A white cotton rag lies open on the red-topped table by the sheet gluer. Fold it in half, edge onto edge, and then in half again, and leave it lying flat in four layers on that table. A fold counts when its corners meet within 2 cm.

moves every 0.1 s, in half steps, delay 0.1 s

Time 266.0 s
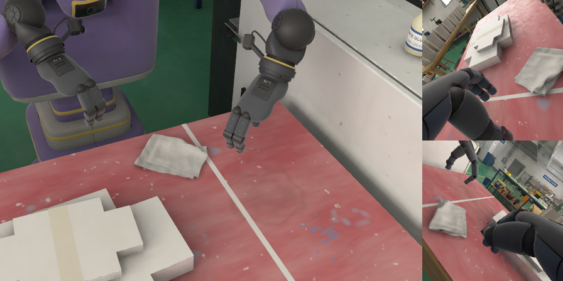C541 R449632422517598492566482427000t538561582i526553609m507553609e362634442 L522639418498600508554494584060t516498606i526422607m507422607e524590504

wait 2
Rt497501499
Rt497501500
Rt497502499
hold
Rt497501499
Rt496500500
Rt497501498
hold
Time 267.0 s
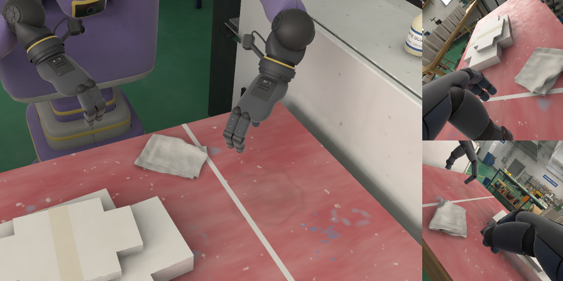C541 R449632422517598492566482427000t537561582i526553609m507553609e362634442 L521639418498600508554494584060t516498606i526422607m507422607e524590504

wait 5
Rt497501501
Rt496502498
Rt497502498
hold
Rt498501498
hold
hold
Rt497502499
hold
hold
Rt497501500
Rt497501499
done
